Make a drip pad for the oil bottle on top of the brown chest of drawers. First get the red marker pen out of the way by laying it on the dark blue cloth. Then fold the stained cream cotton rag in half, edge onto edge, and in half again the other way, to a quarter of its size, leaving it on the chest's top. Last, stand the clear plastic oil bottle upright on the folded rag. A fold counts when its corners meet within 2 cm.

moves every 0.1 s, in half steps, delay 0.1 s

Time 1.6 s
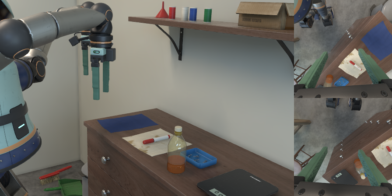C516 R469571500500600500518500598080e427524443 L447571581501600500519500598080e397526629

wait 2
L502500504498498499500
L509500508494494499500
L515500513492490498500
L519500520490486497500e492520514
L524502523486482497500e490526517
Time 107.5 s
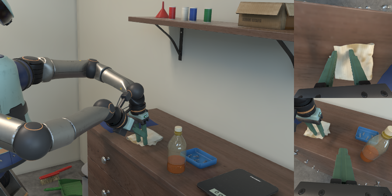C516 R502616533551558563578500437000e438581432 L502645581515598514431500572030e442575622

hold
hold
L499508502500500500490
L498508503500500500490
L498508503500500500490
L495508504499500502490
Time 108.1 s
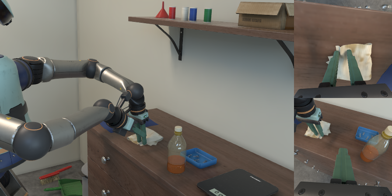C516 R502616533551558563578500437000e438581432 L502645581515598514430500572016e442575623

L495508504499500502492
L495508504500500500495
hold
hold
L501482503
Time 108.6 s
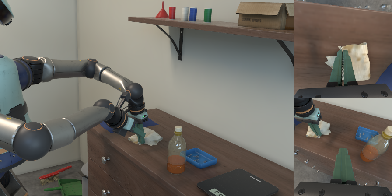C516 R502616533551558563578500437000e438581432 L501645582516598514430501572003e441575623

L505456503499500502500
L510440503
L508440502
L510444503
L508452502
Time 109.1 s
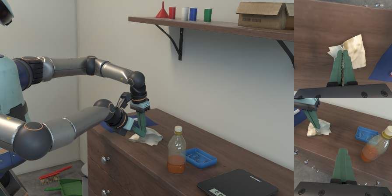C516 R502616533551558563578500437000e438581432 L503631583515598514430500572003e441571624

L504472500
L500492500
L500500500
hold
L503496499
L507474499499502502500
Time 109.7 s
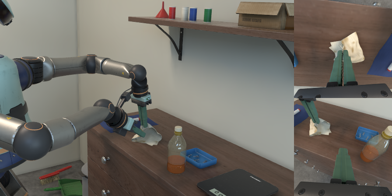C516 R502616533551558563578500437000e438581432 L504627583515598514430500572003e442570623

L511450497499506502500
L516432495499506502500
L519426495499506502500
L519424495499506502500
L519422495497508501500
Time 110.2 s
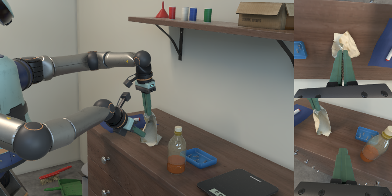C516 R502616533551558563578500437000e438581432 L508611582514598513434500575003e444566621

L520424493497508501500
L520426488498506503500
L522426485498506503500
L523426483499508502500e516454463
L525430480499508502500e513438457
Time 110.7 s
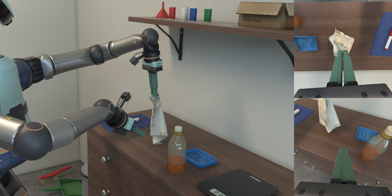C516 R502616533551558563578500437000e438581432 L513590579512599509439500579003e450558613

L527430476499506502500e512438450
L525438475498506499500e515450449
L523452479498506499500e510464453
L518484485500504500500e506478469
L513516489
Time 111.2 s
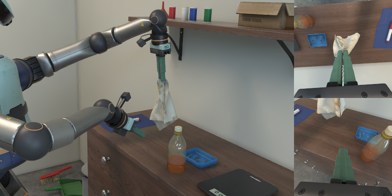C516 R502616533551558563578500437000e438581432 L520574574511599508444500583003e454544600

L510530494
L506530497
L503518499
L500506500
hold
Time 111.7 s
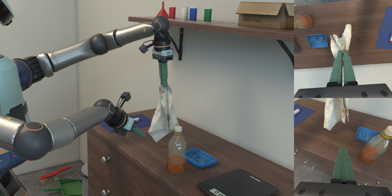C516 R502616533551558563578500437000e438581432 L521580572511599508444500583003e455545599

hold
hold
hold
hold
hold
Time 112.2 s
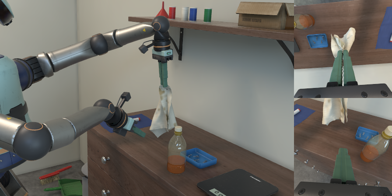C516 R502616533551558563578500437000e438581432 L521580572512599508444500583003e455545599

hold
hold
hold
hold
hold
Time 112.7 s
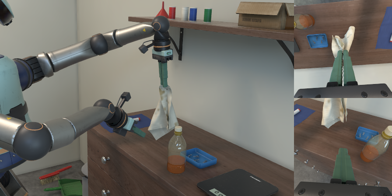C516 R502616533551558563578500437000e438581432 L521580572512599508444500583003e455545599

hold
hold
hold
hold
hold
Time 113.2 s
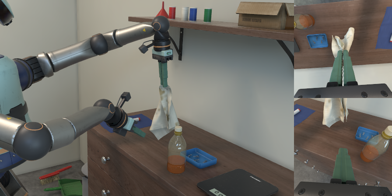C516 R502616533551558563578500437000e438581432 L521580572512599508444500583003e455545599

hold
hold
hold
hold
hold
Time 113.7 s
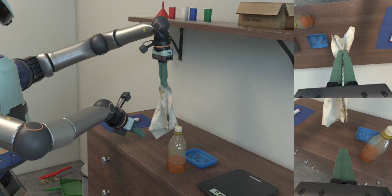C516 R502616533551558563578500437000e438581432 L521580572512599508444500583003e455545599

hold
hold
hold
hold
hold
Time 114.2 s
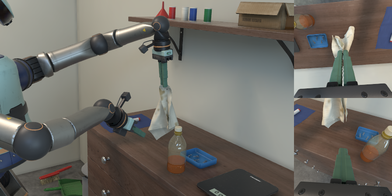C516 R502616533551558563578500437000e438581432 L521580572512599508444500583003e455545599

hold
hold
hold
hold
hold
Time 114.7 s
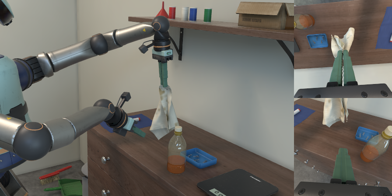C516 R502616533551558563578500437000e438581432 L521580572512599508444500583003e455545599

hold
hold
hold
hold
hold
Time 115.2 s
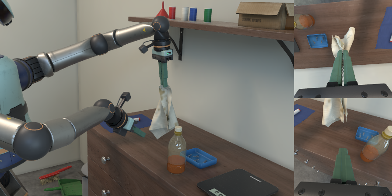C516 R502616533551558563578500437000e438581432 L521580572512599508444500583003e455545599

hold
hold
hold
hold
hold
R497502505506496497518 L492498502500508500500
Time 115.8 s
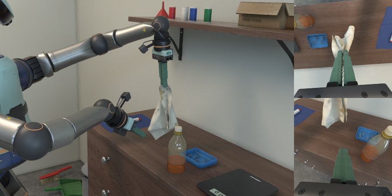C516 R502616533551558563578500437000e438581432 L521580572512599508444500583003e455545599

R492502509513490493500 L483498502500516500500
R489504512519484490500 L477496501498520499500
R488504516523482488500 L472494500498524499500
R489506519523480488500 L469492503500528500500
R490504522524480486500 L467492502500530500500
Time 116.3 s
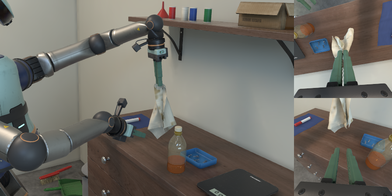C516 R500617537546541579586502449018e435588429 L515579573514599505462500592003e451546606

R496502528523482488500e495526509 L469494503499528502500
R499504534519486490500 L471496502499524502500
R501504539518486489500 L474496501500524500500
R502504540518486489500 L474494501500524500500
R504504537515486490500 L476494502500522500500
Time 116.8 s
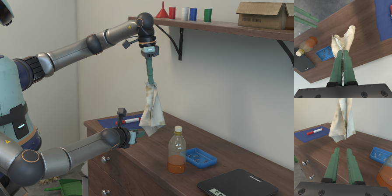C516 R499618545537523590592503461018e433600434 L508578573514599502483500599003e447547612

R506502533512488491500 L478496502500518500500
R506502526511492493500 L484496500499514502500
R503502520507494495500 L488498500499510502500
R502502513505496496500 L493500501500508500500
R502500505
